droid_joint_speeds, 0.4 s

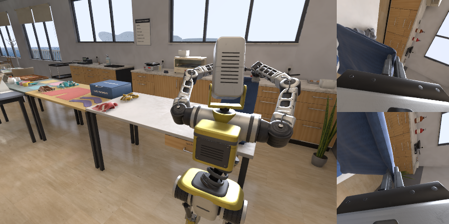R joints 120 10 -105 52 -104 57 -40, 715 -89 1205, 86 -1 -50, 50 -1 86, 8. L joints 121 14 -109 53 -99 53 137, 719 117 1204, 86 -1 -50, 50 -1 86, 8. Torso joints 350. Base. Camera -717 -122 1448, 82 44 -37, 48 -88 1

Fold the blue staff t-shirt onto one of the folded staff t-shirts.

[-0.19, -0.17, -0.02, -0.39, -0.06, -0.21, -0.10, 0.94, -0.21, -0.16, 0.01, -0.39, -0.02, -0.21, -0.16, 0.93, 0.000, 0.000, 0.000, 0.000]
